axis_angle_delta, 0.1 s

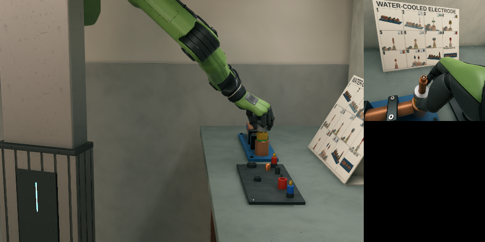R 327 -559 111, 44 -9 -89, -20 -98 1, 18, tips 14 23 124, 16 68 125, 7 43 69, -10 40 61. Base. Camera -1621 -939 560, 92 31 -22, 32 -95 1

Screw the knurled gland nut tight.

position: 0.1 0.0 0.0; rotation: 0.02 0.06 -1.00 21.5; gripper: 0.3; thumb: 0.3 1.1 -0.2; index: 0.0 -0.9 -0.2; middle: 0.0 0.0 -0.3; ring: 0.0 0.0 -0.2
base: 0.0 0.0 0.0
